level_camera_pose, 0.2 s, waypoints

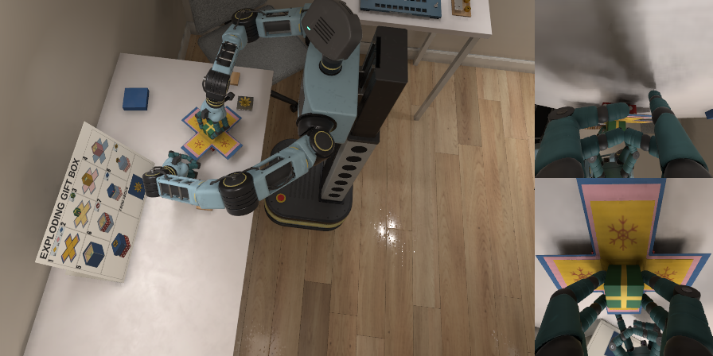R -169 1252 681, -18 96 -20, 74 0 -67, 39, tips 19 -27 131, 19 28 130, -19 27 131, -19 -28 130. L -245 1280 568, 30 70 65, -91 0 42, 28, tips 18 42 140, 19 -2 103, -19 -6 106, -19 7 106. Base. Camera 2118, 2 93 37, 100 -2 0
R458813420482596480574500433039t500500500i500500500m500500500r500500500 L439820392530570565409500542028t500500500i500500500m500500500r500500500 B500500500

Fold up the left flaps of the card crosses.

R458814420482596480574500433024t500508498i500487497m500488498r500513497 L439821392530570565409500541027t500501500i500501499m500502499r500498499
